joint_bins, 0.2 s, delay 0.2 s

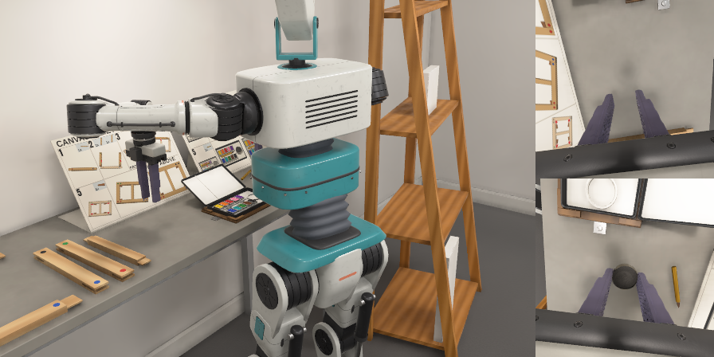R joints 69 36 -77 96 -107 92 -48, 477 -167 63, 1 0 -100, 97 26 1, 42. L joints 100 65 -110 116 -91 79 -25, 399 302 107, 0 0 -100, -97 -25 0, 38. Torso joints 400. Base. Camera -1095 903 745, 77 -53 -35, -58 -82 -4

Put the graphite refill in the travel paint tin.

127 115 125 142 126 134 154 74 128 128 128 128 128 128 128 76 128 128 128 128
